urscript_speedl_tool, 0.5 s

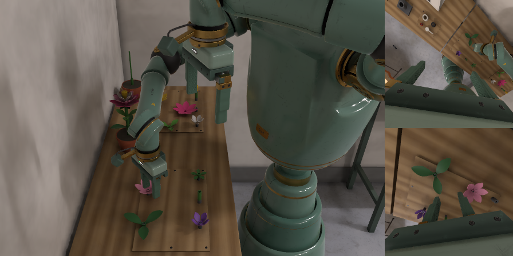R -112 754 798, 1 100 0, -61 0 79, 42. L 27 370 633, 0 100 0, -44 0 90, 110. Base. Camera 858, 0 56 83, 100 -1 0

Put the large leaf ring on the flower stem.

speedl(in_tool([0.021, -0.059, 0.037, 0.00, 0.01, 0.08]), a=5) # right
rq_move(157) # right
speedl(in_tool([0.000, 0.000, 0.000, 0.00, 0.00, 0.00]), a=5) # left
rq_move(0) # left
set_base([0.000, 0.000, 0.000])
